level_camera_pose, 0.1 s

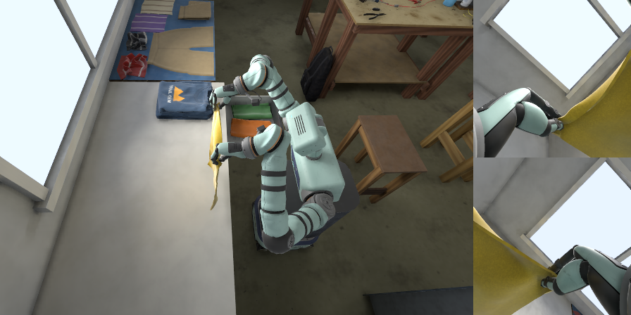R -39 654 624, -35 93 -7, -93 -35 -7, 0, tips 13 32 104, 17 40 105, 3 39 106. L -21 647 393, -39 92 -1, 92 39 5, 0, tips 13 -32 105, 19 -42 106, 3 -39 105. Base. Camera 1932, 5 85 53, 100 -6 0
R490664406465593493407465493000t500500500i500500500m500500500 L495662348461592499592539505000t500500500i500500500m500500500 B500500500

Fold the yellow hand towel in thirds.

R491662406463593497407463493000t504535480i498477486m501487491 L496663348462593497592538507000t505464479i496526485m501512493
